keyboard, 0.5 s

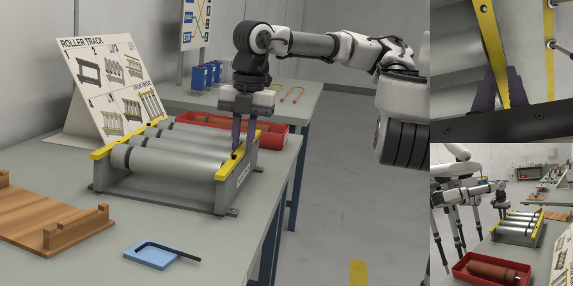R 82 280 1005, 0 100 0, 97 0 -26, 17. Base. Camera 377, 2 27 96, 100 -9 0

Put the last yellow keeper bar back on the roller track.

> f3 x17
